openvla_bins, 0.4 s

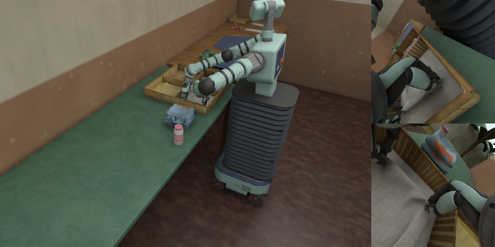R -2 -172 1872, -2 80 60, -47 52 -71, 0, tips 13 30 104, 18 41 105, 4 40 106. L 126 -126 1819, -2 80 60, -47 52 -71, 0, tips 13 -30 106, 18 -41 105, 2 -40 105. Base. Camera 1016, 2 -80 -60

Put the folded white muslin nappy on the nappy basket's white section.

130 128 129 128 128 128 26 126 101 139 130 154 137 127 148 133 128 127 129 128 128 128 26 124 159 140 130 101 137 127 109 133 128 128 128
